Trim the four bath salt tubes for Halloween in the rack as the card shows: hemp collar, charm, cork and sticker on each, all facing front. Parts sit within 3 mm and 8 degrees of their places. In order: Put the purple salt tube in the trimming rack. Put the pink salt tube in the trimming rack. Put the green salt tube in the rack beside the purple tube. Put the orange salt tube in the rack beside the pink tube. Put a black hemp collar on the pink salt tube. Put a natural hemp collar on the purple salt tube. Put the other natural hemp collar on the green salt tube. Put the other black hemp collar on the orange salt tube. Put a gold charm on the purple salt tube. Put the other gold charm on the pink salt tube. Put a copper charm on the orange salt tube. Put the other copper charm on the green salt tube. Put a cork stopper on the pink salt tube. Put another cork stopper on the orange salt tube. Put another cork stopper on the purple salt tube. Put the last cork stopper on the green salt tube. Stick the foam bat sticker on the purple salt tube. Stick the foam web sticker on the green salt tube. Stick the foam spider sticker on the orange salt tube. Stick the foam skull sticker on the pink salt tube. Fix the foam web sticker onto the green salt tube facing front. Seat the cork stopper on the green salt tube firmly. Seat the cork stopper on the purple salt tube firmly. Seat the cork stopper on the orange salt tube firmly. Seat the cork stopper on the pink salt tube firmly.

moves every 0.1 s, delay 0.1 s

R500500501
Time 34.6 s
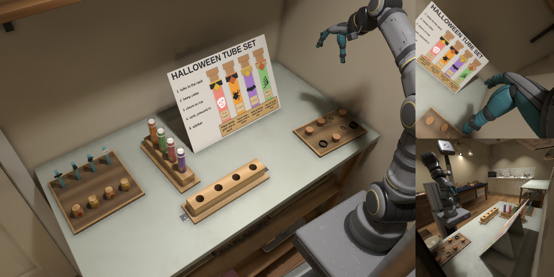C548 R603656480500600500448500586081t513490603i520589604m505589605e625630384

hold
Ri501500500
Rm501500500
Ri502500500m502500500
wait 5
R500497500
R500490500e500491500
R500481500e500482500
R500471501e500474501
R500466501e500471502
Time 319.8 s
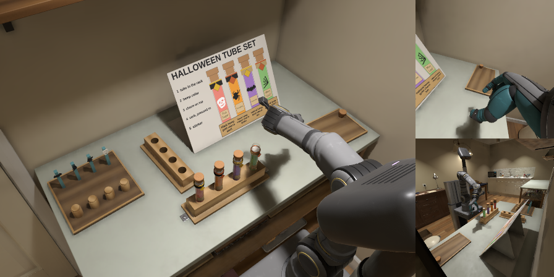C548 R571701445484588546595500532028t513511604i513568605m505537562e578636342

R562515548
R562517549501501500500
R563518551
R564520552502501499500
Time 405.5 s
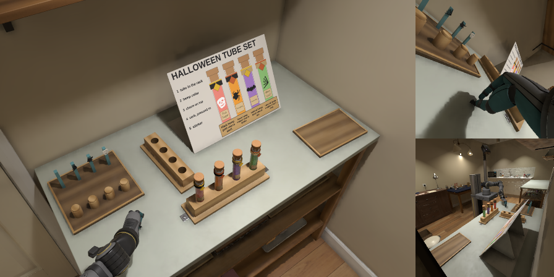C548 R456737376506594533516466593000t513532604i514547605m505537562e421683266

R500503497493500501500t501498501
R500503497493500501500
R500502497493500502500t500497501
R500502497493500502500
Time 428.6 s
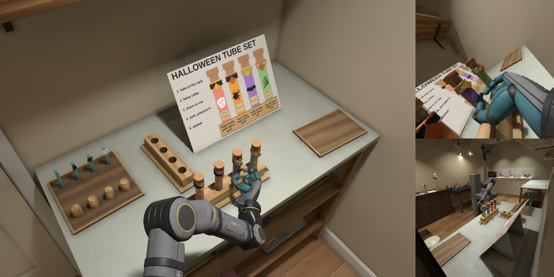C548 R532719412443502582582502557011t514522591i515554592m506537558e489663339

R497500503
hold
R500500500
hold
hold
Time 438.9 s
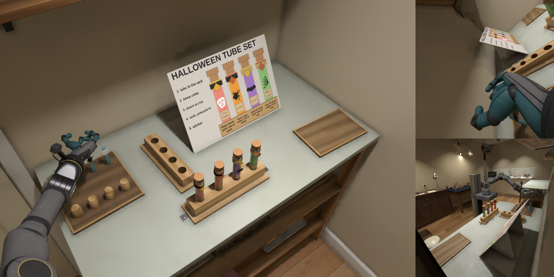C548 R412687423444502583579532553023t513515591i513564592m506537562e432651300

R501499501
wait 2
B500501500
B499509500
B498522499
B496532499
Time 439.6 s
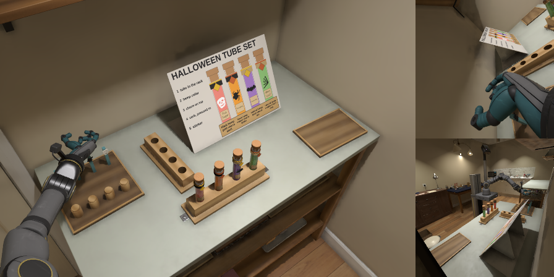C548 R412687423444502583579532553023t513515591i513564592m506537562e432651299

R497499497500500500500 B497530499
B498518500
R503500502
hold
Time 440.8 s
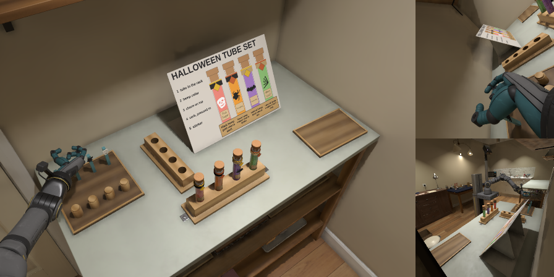C548 R404695415444502583579532552017t514519591i514559592m506537562e422656293

R500558503i500499500
R499547504t500501500i500498500m500500499
R498530503t500501500i500499500m500500501
Ri500501500
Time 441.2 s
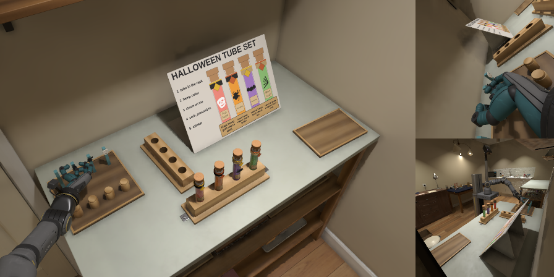C548 R404714416444502583579532552016t514519590i514558591m505537562e420668297

Rm500500501
hold
R501500500
hold
R501500501
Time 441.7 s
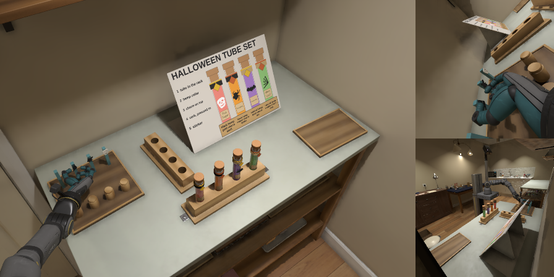C548 R403720416444502583579532552015t514520590i514559591m505537563e420671299

R500503504
R498506507
R496510510
R495510511
R496508509
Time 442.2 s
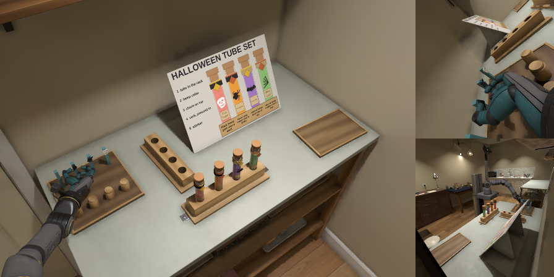C548 R403721418444502583579532552015t514520590i514559591m505537563e421672300

hold
hold
hold
hold
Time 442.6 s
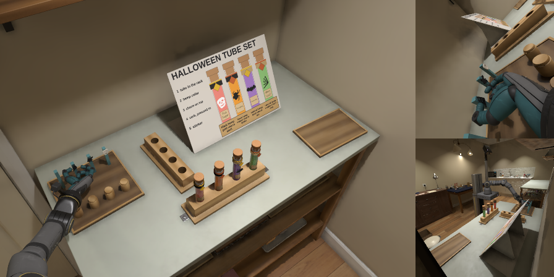C548 R402724420444502583579532552015t514520590i514559591m505537563e422675303

hold
hold
hold
R501499501
hold
hold
R500500501500501500500
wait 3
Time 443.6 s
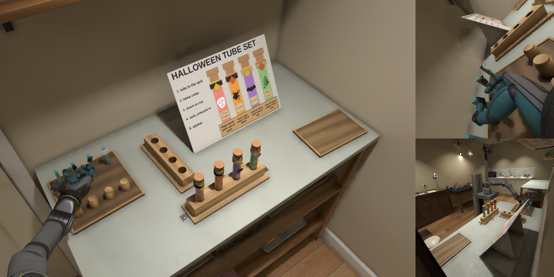C548 R402724420445502583579532552015t514520590i514559591m505537563e423675303

hold
hold
R499500500
R498500499
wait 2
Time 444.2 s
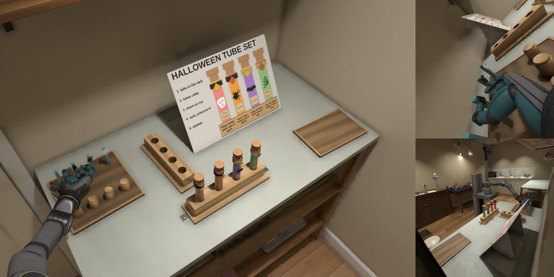C548 R401724420445502583579532552015t514520590i514559591m505537563e423675303

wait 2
Rt500503500i500497500
Rt500505500i500495500
hold
Ri501495500
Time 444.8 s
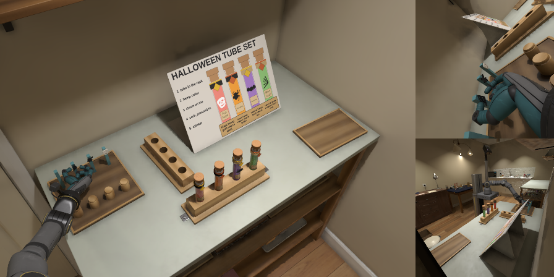C548 R401724420445502583579532552012t514522590i514557591m505537563e423675303

Ri501495500
Rt501501500i501495500
Rt500502500i500495500
Rt500503500i500495500
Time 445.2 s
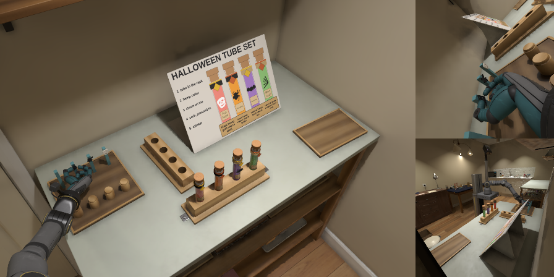C548 R401724420445502583579532552006t514525590i515551592m505536562e423675303

Rt500503500i500497500
Rt500499500i500499500
Rt500500499i500498498m500500498
R500499500m500500497
Rt501502499i501496498
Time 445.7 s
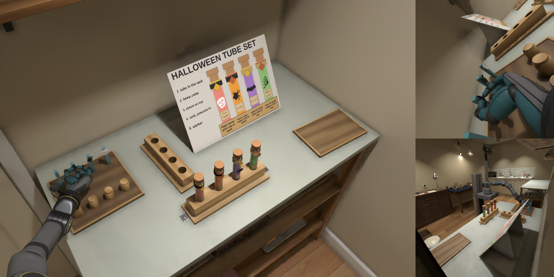C548 R401724420445502583579532552004t514526591i515549592m505536562e423675303

R501499499m500500497
R502499499
R502499498t500503499i500498499m500500498
R503499497
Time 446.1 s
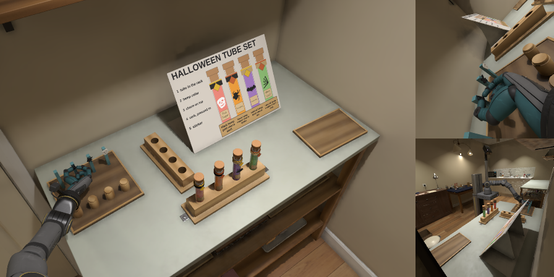C548 R401724420445502583579532552004t515526590i516548591m505537559e422675303

R503499496
R504500496
R503500496
hold
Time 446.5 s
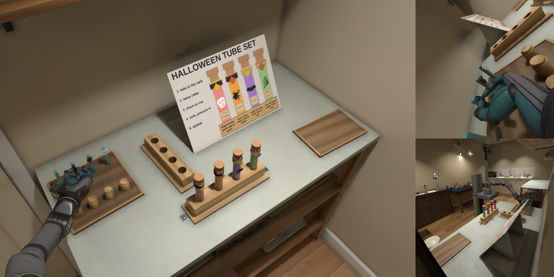C548 R402724419445502583579532552004t515526590i515548591m505537558e422674302

hold
hold
hold
R503498499
R505496496
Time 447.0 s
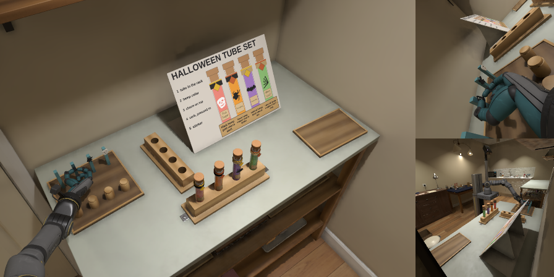C548 R402724418445502583579532552004t515526590i515548591m505537558e421674301

R509493493
R513491491
R518489491e495488487
R524486491e496485488
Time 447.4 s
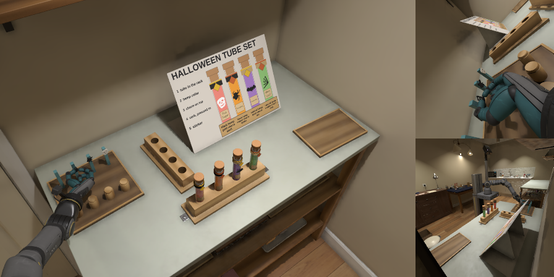C548 R405722416445502583579532552004t515526590i515548591m505537558e421672299

R529483492e499480491
R533480493500499501500e502475493
R535480494
R537481495
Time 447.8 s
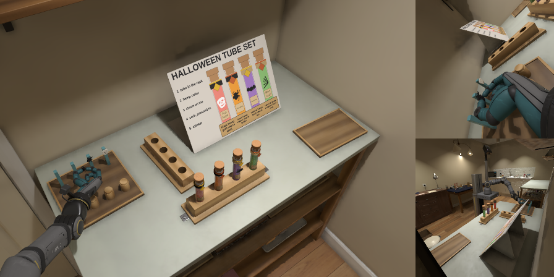C548 R413717413445501583579532552004t515526590i515548591m505537558e420666296

R537481496
R538481497
R537481498
R537481498
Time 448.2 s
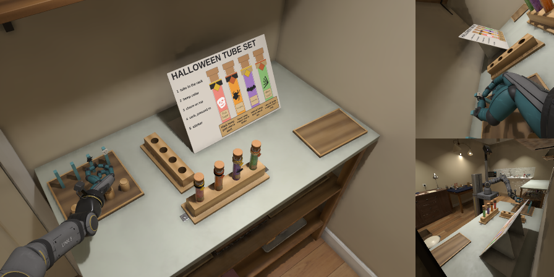C548 R424711412444501583579533552004t515526590i515548591m505537558e423658297

R537481499
R537481499
R537482499
R537483498
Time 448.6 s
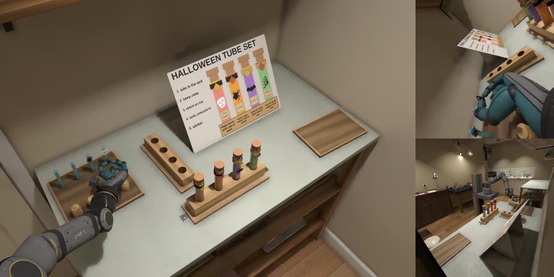C548 R435705412444501583579533552004t515526590i515548591m505537558e428650299

R538482497500499500500e519479505
R538481497
R538482498
R538483499
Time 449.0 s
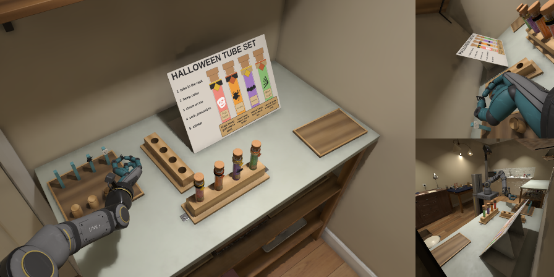C548 R446700411443501582578533553004t515526590i515548591m505537558e434643301

R538485499
R538485499
R538485499
R538484499e521487504
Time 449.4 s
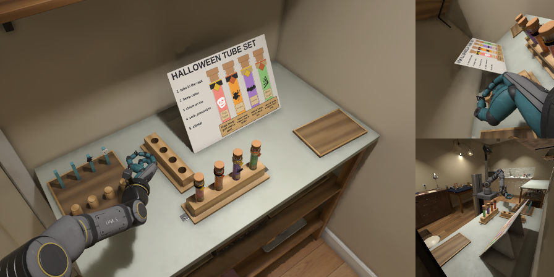C548 R457695410443501582578533553004t515526590i515548591m505537558e440638302

R538484499e520488504
R539485500500499500500e520490505
R540486501
R540487501
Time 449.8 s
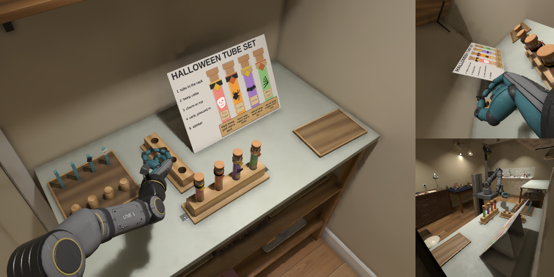C548 R469691410443501582578533553004t515526590i515548591m505537558e447634304

R540488501
R541490500
R541491500
R541492500
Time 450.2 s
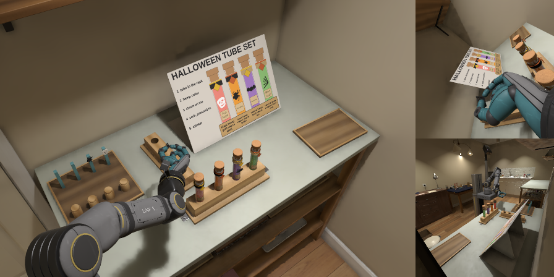C548 R481687410443501582578533554004t515526590i515548591m505537558e453632306

R541493501e517502511
R540494502
R541496502
R540497502
